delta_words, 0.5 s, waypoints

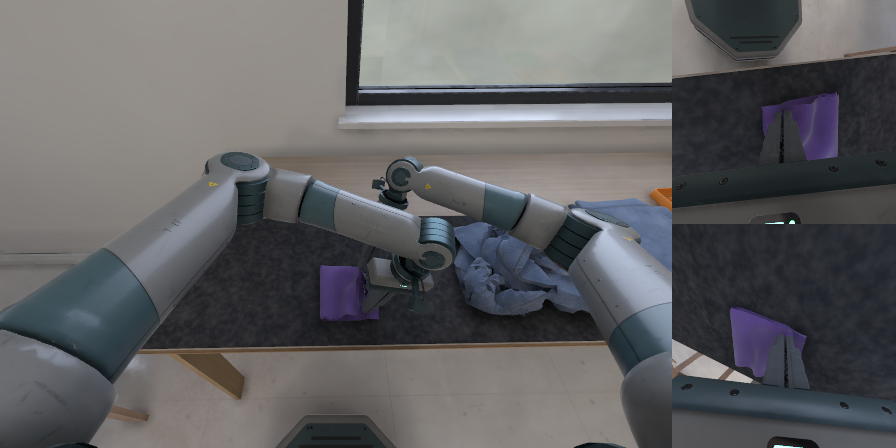R 72 619 396, -30 89 -33, 94 34 5, 2. L 76 623 284, -34 94 0, -94 -34 -6, 2. Base. Head 0 49. Camera 654, 0 75 66, 100 0 0

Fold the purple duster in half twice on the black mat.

R right 1 tipaway 0 close 2 L right 1 near 1 B500500500
